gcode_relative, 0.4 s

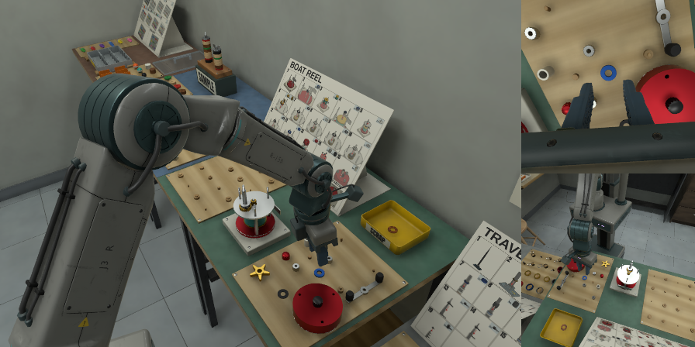R 536 257 71, 13 0 -99, -1 -100 0, 33. Camera 266 -257 731, 23 76 -61, 94 -33 -5

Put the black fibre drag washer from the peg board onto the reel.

G91 G1 X-61.1 Y-14.8 Z1.6 A0.0 B5.0 C-6.5 S32.7
